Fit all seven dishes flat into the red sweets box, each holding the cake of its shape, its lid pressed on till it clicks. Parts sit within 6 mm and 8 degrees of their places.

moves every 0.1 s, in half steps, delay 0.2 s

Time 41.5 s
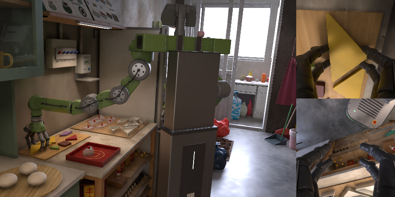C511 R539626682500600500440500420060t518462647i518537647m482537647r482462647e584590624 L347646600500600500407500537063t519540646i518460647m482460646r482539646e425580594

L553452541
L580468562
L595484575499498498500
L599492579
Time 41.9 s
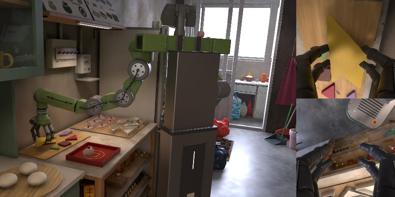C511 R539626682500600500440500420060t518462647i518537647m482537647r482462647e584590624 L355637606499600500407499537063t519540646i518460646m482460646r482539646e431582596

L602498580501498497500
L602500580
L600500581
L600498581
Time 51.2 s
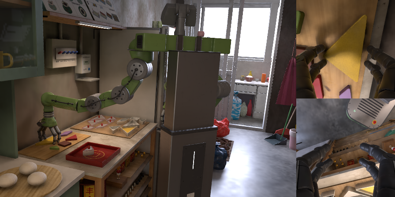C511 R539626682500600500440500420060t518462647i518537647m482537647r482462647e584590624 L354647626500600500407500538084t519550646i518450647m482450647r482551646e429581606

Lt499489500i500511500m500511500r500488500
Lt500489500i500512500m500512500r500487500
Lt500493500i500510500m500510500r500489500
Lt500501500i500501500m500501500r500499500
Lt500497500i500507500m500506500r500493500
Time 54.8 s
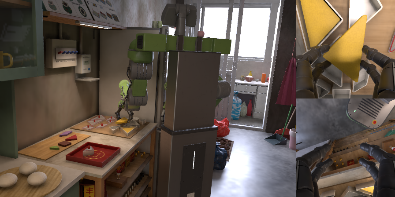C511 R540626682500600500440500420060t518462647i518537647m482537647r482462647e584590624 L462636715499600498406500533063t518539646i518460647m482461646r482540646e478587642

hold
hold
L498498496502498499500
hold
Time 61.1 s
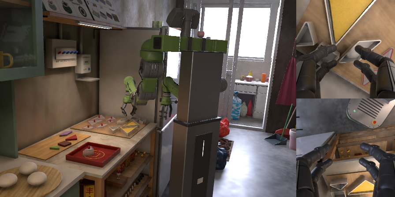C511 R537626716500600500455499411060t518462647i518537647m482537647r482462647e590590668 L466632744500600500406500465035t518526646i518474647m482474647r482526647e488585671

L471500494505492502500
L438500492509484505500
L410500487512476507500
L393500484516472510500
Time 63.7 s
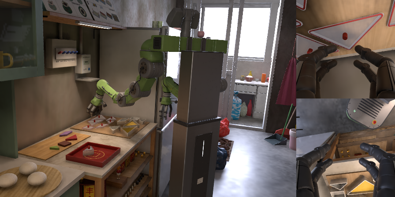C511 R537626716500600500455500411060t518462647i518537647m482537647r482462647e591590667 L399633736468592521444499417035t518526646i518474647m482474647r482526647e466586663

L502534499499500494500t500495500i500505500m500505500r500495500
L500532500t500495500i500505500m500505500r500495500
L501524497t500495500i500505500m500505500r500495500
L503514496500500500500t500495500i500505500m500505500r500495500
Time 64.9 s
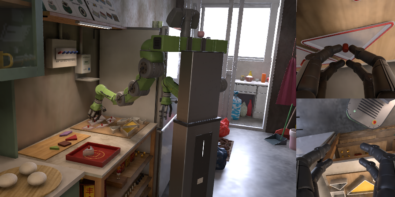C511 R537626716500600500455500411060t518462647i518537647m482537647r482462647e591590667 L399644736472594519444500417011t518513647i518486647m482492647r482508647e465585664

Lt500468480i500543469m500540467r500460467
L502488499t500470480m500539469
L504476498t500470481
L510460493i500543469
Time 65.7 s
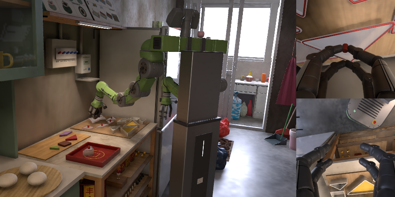C511 R537626716500600500455500411060t518462647i518537647m482537647r482462647e591590667 L401636735472594520444500417005t518509645i518488646m482495645r482504645e466587662

L593494440
L596500441
L596502441
L595502439
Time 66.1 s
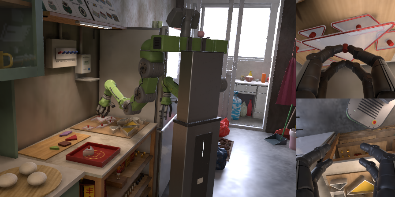C511 R537626716500600500455500411060t518462647i518537647m482537647r482462647e591590667 L419632723471594520444500417005t518509645i518488646m482495645r482504645e479598651

L595500439
L595500439
L595500439
L592502441
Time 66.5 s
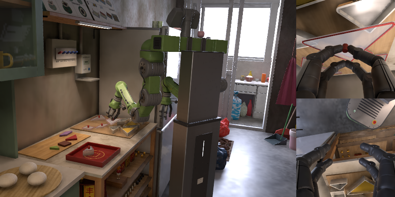C511 R537626716500600500455500411060t518462647i518537647m482537647r482462647e590590668 L439632710471594520444500417005t518509645i518488646m482495645r482504645e492605637

L583502447
L561502460
L534500477
L515500490
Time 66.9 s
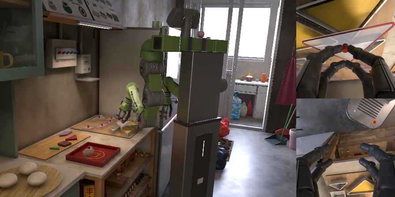C511 R537626716500600500455500411060t518462647i518537647m482537647r482462647e590590668 L457632699471594520444500417005t518509645i518488646m482495645r482504645e502608621

hold
hold
hold
L504502494
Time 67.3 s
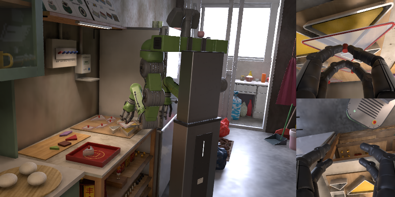C511 R537626716500600500455500411060t518462647i518537647m482537647r482462647e590590668 L464632695472594519444500417005t518509645i518488646m482495645r482504645e503608618

L509506491
L515510489
L517510485502500499500
L516510486
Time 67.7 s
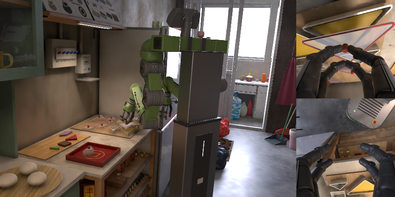C511 R537626716500600500455500411060t518462647i518537647m482537647r482462647e590590668 L464633694472594519444500417005t518509645i518488646m482495645r482504645e503608617

L511514490
L505514496
L502514499
L502514499
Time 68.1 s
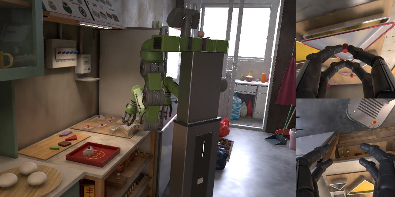C511 R537626716500600500455500411060t518462647i518537647m482537647r482462647e590590668 L467636692472594520444501417005t518509645i518488646m482495645r482504645e505609612

L502514499
L501512497
L501512497
L501514497
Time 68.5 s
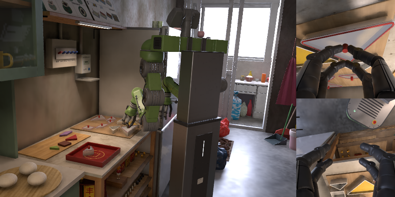C511 R537626716500600500455500411060t518462647i518537647m482537647r482462647e590590668 L467639692472594520444501417005t518509645i518488646m482495645r482504645e505609611

L501516497
L501518497
hold
hold
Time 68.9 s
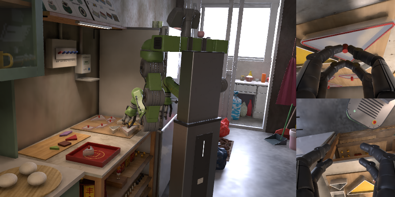C511 R537626716500600500455500411060t518462647i518537647m482537647r482462647e590590668 L467639692472594521444501417005t518509645i518488646m482495645r482504645e505609611

L501504497
L499486498
L487456502500500500500
L472428507
L440436513
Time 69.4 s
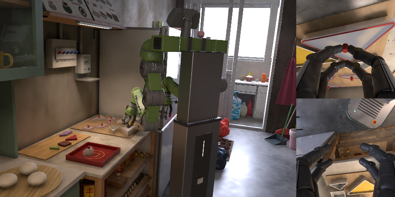C511 R537626716500600500455500411060t518462647i518537647m482537647r482462647e590590668 L467637692473594520444501417005t518509645i518488646m482495645r482504645e505609612

L410454520
L392476524
L384490526
L382496522
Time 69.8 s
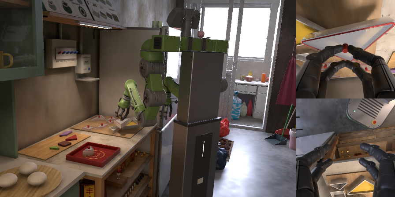C511 R537626716500600500455500411060t518462647i518537647m482537647r482462647e590590668 L452626696473594520444501417005t518509645i518488646m482495645r482504645e500606622

L385496514
L392496487
L399496455
L410494427
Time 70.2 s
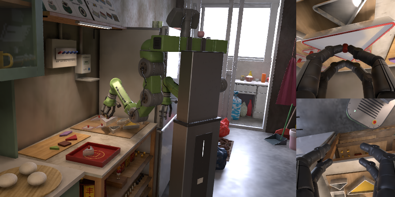C511 R536626716500600500455500411060t518462647i518537647m482537647r482462647e590590668 L426626700473594520444501417005t518509645i518488646m482495645r482504645e488603635

L421496411
L431498402
L439496398
L445496393
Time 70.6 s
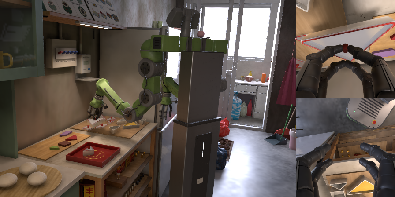C511 R537626716500600500455500411060t518462647i518537647m482537647r482462647e591590667 L407625684473594520444502417005t518509645i518488646m482495645r482504645e481602633

L451498392
L459498389
L467496387
L476496383496498502500
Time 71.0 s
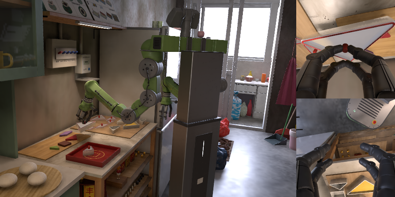C511 R536626716500600500455500411060t518462647i518537647m482537647r482462647e590590668 L396626664473594521444502417005t518509645i518488646m482495645r482504645e477602626

L483496384
L491496383
L504496383
L531498392
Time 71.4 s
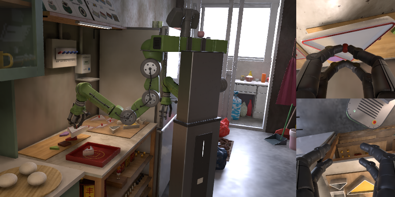C511 R536626716500600500455500411060t518462647i518537647m482537647r482462647e590590668 L389625635472594520444501417005t518509645i518488646m482495645r482504645e475601618

L558498404
L583496419
L598496431
L603498438
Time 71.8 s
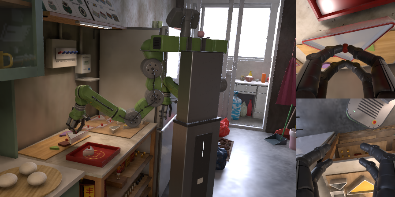C511 R536626716500600500455500411060t518462647i518537647m482537647r482462647e590590668 L397625612471594520444500417005t518509645i518488646m482495645r482504645e481602612

L603500438
L603504438
L604506440
L600506446
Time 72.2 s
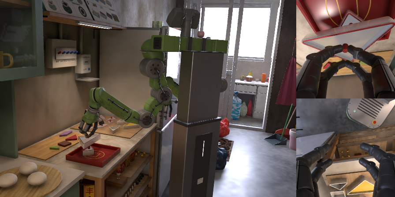C511 R537626716500600500455500411060t518462647i518537647m482537647r482462647e590590668 L419625598471594519444500417005t518509645i518488646m482495645r482504645e497603613

L595504453
L570504469
L540502486
L518500496
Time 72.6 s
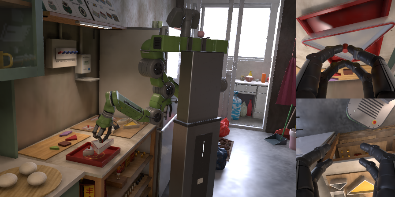C511 R537626716500600500455500411060t518462647i518537647m482537647r482462647e590590668 L439627586471594519444500417005t518509645i518488646m482495645r482504645e509600620

hold
hold
L500500500
hold
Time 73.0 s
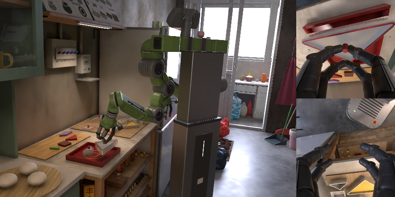C511 R537626716500600500455500411060t518462647i518537647m482537647r482462647e590590668 L443627585471594519444500417005t518509645i518488646m482495645r482504645e511599622

hold
L503502501
L503510501
L500516500501500502500
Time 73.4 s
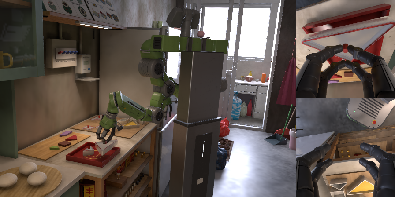C511 R537626716500600500455500411060t518462647i518537647m482537647r482462647e590590668 L443627585472594519444500417005t518509645i518488646m482495645r482504645e511599622

L500520500
L502520499
L503520501
L502520499
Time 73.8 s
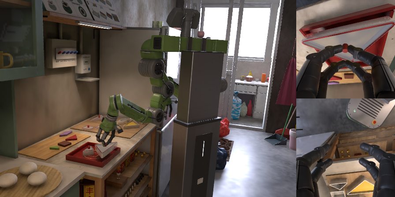C511 R537626716500600500455500411060t518462647i518537647m482537647r482462647e590590668 L443631585471594520444500417005t518509645i518488646m482495645r482504645e511601623

L500520500
L500522500
L503518501
L502512499
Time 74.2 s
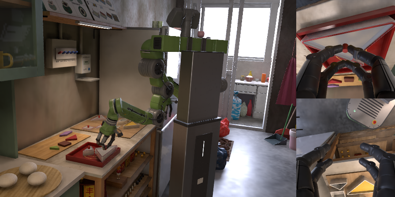C511 R537626716500600500455500411060t518462647i518537647m482537647r482462647e590590668 L443636585471594520444500417005t518509645i518488646m482495645r482504645e512602624

L502506499
hold
hold
Lt500477487i501534479m500531479r500469478
Lt500492496i500513495m500512494r500488494
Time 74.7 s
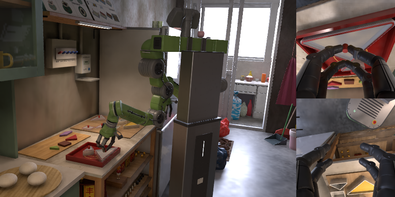C511 R537626716500600500455500411060t518462647i518537647m482537647r482462647e590590668 L443639585471594520444500417006t518510646i518488646m482495645r482505645e513603624

Lt500501500i500500501m500500501r500501500
Lt500501500i500499500m500499500
L500500500t500501500i500498500m500499500r500501500
L497498499t500501499i500498499m500498499r500501499
L488486497t500505500i500494500m500493500r500506500
L475476494498498496500t500512500i500487500m500485500r500515500
L446470488494494492500t500517501i500481500m500480501r500520501
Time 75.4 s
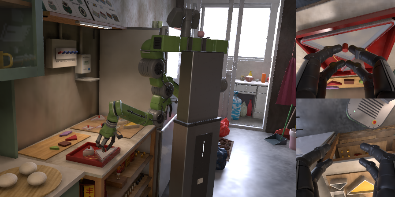C511 R537626716500600500455500411060t518462647i518537647m482537647r482462647e590590668 L443639585471594519444500417011t518513646i518485646m482493646r482507646e513603624

L416470482492490488500t500518501i500481500m500479501r500522501
L400480481491488486500t500518501i500483501m500479501r500521501
L395492479491488486500t500515500i500486500m500482500r500518500
L392498478491486486500t500509500i500493500
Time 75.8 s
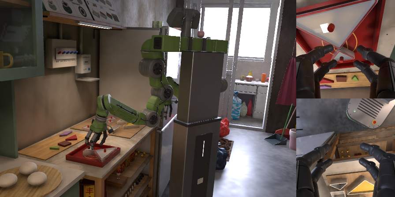C511 R537626716500600500455500411060t518462647i518537647m482537647r482462647e590590668 L429632582477596514449500414051t518533647i518465646m482471646r482529647e503602615

L392500478491486486500
L395500479491488486500
L397502478493488486500
L401502478493488486500
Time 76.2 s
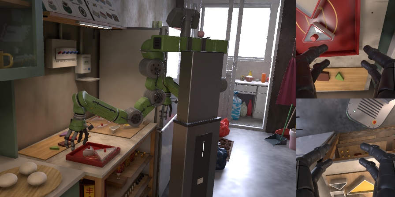C511 R536626716500600500455500411060t518462647i518537647m482537647r482462647e590590668 L405633577488599506458501409072t518544647i518456647m482457646r482543646e481599604

L408502479492488488500
L436502486495492494500
L465500492496496497500
L488500494
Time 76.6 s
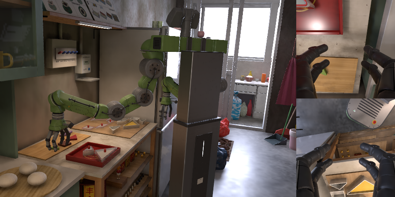C511 R536626716500600500455500411060t518462647i518537647m482537647r482462647e590590668 L384633573500600501465501406072t518544647i518456647m482456646r482544646e457589598

hold
hold
hold
B501499499
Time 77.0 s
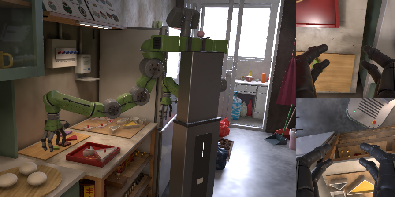C511 R537626716500600500455500411060t518462647i518537647m482537647r482462647e590590668 L381634572500600500467500406072t518544647i518456647m482456646r482544646e452586597

B505494489
B512486472
B518478456
B520474450
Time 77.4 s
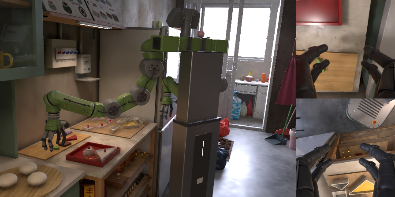C511 R539626717500600500453500412060t518462647i518537647m482537647r482462647e591590668 L380634578500600501464501407072t518544647i518456647m482456646r482544646e452587600

B519476454
B514483468
B506493486
hold
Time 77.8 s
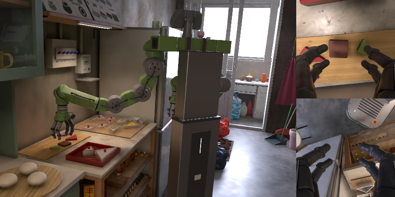C511 R556627734499600499441499419060t518462647i518537647m482537647r482462647e600590675 L379633618500600499452499412072t518544647i518456647m482456646r482544646e453587627

hold
hold
hold
hold
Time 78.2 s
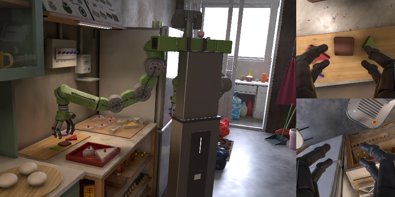C511 R557626732500600500440500420060t518462647i518537647m482537647r482462647e602590676 L379634618500600500451500413072t518544647i518456647m482456646r482544646e454587631

hold
hold
hold
hold
